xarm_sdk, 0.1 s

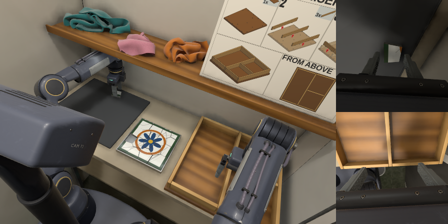R 279 -362 173, 0 0 -100, 0 -100 0, 110. L 584 280 34, 0 0 -100, 98 22 0, 52. Base. Camera -87 -225 717, 68 21 -70, 41 -91 12
right.set_servo_cartesian([278.7, -361.5, 172.9, -180.0, 0.1, -0.1])
right.set_gripper_position(850)
left.set_servo_cartesian([584.1, 280.0, 34.5, -179.9, 0.2, 102.8])
left.set_gripper_position(400)
base.move(0.0, 0.0, 0.0)

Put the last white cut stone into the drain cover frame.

right.set_servo_cartesian([278.8, -361.7, 172.8, -180.0, 0.0, -0.1])
left.set_servo_cartesian([584.1, 280.3, 27.7, -179.9, 0.2, 102.8])
